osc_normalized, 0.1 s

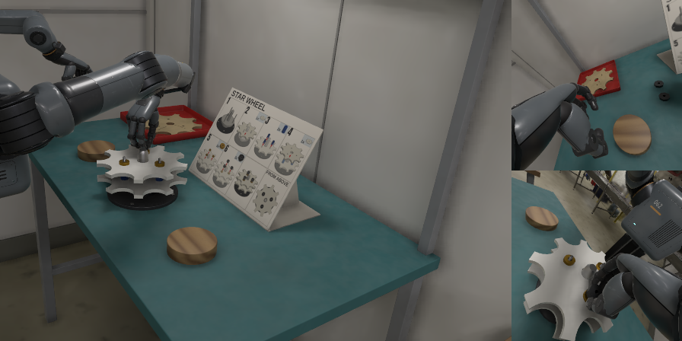R 505 27 998, 1 -1 -100, -93 -37 0, 24, tips 17 27 123, 25 67 124, 6 68 124, -14 43 56. L 465 341 1068, 4 -13 -99, -97 -25 -1, 21, tips 17 -21 107, 26 -72 109, 6 -44 75, -13 -41 66. Base. Camera -216 -1130 1539, 65 64 -41, 72 -68 9

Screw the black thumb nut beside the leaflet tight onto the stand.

[-0.002, -0.001, 0.000, -0.004, -0.004, -0.332, 0.81, 0.000, 0.000, 0.000, 0.000, 0.000, 0.000, 0.000, 0.000, 0.000, 0.000, 0.000, 0.000, 0.000, 0.000, 0.000, 0.000, 0.000, 0.000, 0.56, 0.000, 0.000, 0.000, 0.000, 0.000, 0.000, 0.000, 0.000, 0.000, 0.000, 0.000, 0.000, 0.000, 0.000, 0.000]
